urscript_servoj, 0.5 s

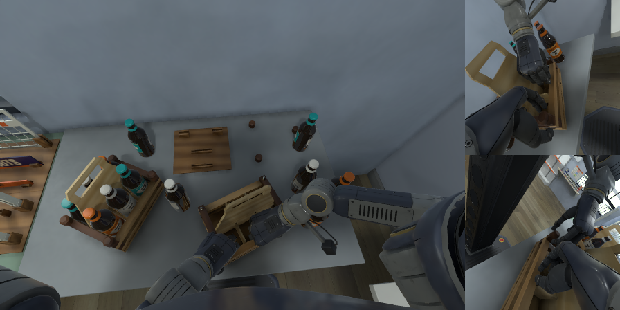R joints 76 58 -141 111 74 -41 -74, 210 -105 87, 9 5 -99, -36 93 1, 0, tips 15 36 125, 16 58 126, 6 44 74, -9 40 67, -21 39 59. L joints -23 -45 -26 121 -21 -43 3, 163 9 107, 0 0 -100, -73 69 0, 40, tips 15 -19 124, 24 -74 125, 7 -74 125, -10 -40 64, -22 -40 57. Torso joints 749. Base. Head -6 60. Camera 96 -8 774, 50 -5 -87, -10 -99 0
servoj([1.3279, 1.0194, -2.4532, 1.9435, 1.2952, -0.7112, -1.2880]) # right
rq_move(255) # right
set_thumb([0.015, 0.036, 0.125]) # right
set_index([0.016, 0.058, 0.126]) # right
set_middle([0.006, 0.044, 0.074]) # right
set_ring([-0.009, 0.040, 0.067]) # right
set_little([-0.021, 0.039, 0.059]) # right
servoj([-0.4058, -0.7831, -0.4510, 2.1103, -0.3582, -0.7446, 0.0573]) # left
rq_move(148) # left
set_thumb([0.015, -0.019, 0.124]) # left
set_index([0.024, -0.074, 0.125]) # left
set_middle([0.007, -0.074, 0.125]) # left
set_ring([-0.010, -0.040, 0.064]) # left
set_little([-0.022, -0.040, 0.057]) # left
set_torso([0.749])
set_base([0.000, 0.000, 0.0000])
set_head([-0.1003, 1.0496])

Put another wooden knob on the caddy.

servoj([1.3246, 1.0083, -2.4618, 1.9188, 1.2878, -0.7044, -1.2962]) # right
rq_move(227) # right
set_thumb([0.017, 0.031, 0.125]) # right
set_index([0.015, 0.069, 0.127]) # right
servoj([-0.4058, -0.7964, -0.4741, 2.1867, -0.3673, -0.8109, 0.0461]) # left
set_index([0.025, -0.074, 0.125]) # left
set_middle([0.007, -0.075, 0.125]) # left
set_ring([-0.010, -0.040, 0.066]) # left
set_little([-0.022, -0.039, 0.059]) # left
set_head([-0.1016, 1.0489])
